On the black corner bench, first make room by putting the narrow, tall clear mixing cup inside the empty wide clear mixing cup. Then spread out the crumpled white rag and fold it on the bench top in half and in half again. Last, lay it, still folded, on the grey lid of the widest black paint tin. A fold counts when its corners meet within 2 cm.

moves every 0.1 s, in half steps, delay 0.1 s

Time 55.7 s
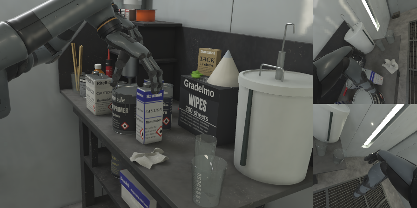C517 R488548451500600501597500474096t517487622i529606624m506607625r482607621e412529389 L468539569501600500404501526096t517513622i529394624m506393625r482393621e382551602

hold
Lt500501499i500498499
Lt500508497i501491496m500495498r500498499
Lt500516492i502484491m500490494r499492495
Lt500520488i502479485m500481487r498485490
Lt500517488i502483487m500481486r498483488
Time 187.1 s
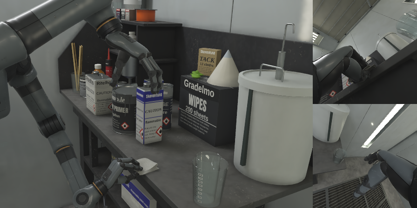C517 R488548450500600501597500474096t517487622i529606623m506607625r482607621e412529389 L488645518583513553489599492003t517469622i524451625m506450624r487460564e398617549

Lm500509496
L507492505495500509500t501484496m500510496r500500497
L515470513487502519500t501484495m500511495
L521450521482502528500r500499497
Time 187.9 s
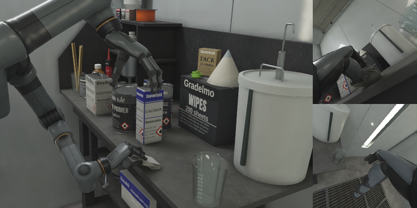C517 R488548451500600501597500474096t517487622i529606623m506607625r482607621e412529389 L493634522577541548465591478001t517471623i523453624m506454624r487459558e394613562

L521436516482502531500r500499499
L520438519482502531500e504484522
L519442522482504531500e509484518
L523440525482502531500e514488511
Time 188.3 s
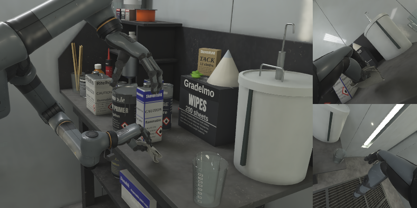C517 R488548450500600501597500474096t517487622i529606623m506607625r482607621e412529389 L497621526565565539444576467001t517471623i523453624m506454624r486458556e393609568

L523440525482502531500e521490503
L521434525482502528500e529488500
L521420530485502525500e539484499
L522410536485500525500e551480496
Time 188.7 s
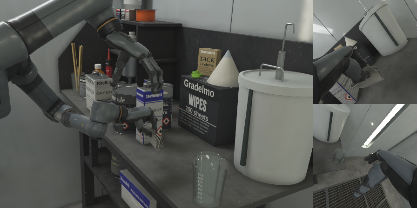C517 R488548451500600501597500474096t517487622i529606623m506607625r482607621e412529389 L502609531549583527428556459001t517472623i523454624m506454624r486457556e398607569

L522400542486500527500e563472492
L523400544486500527500e570464489
L524400546486500527500e577456485
L522400545484500527500e579446484
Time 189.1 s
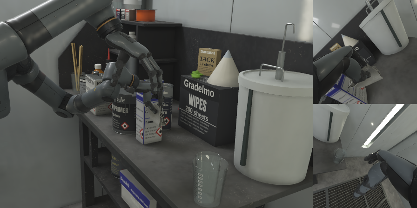C517 R488548450500600501597500474096t517487622i529606623m506607625r482607621e412529389 L506588540532593517419536454001t517472623i523454624m506454624r486457556e410601568

L521400543484500527500
L514406549486500527500
L507418556486500527500
L500430564487500524500e524412542
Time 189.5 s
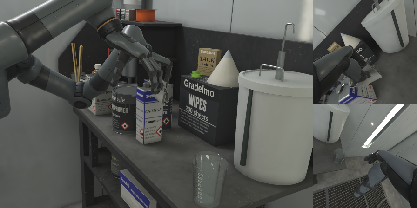C517 R488548450500600501597500474096t517487622i529606623m506607625r482607621e412529389 L509568549512599506414513451001t517472623i523454623m506454624r486457556e427588564

L487440579493500514500e484410583
L470452594498498505500e454428590
L457470600e433454583
L453480600e420462578
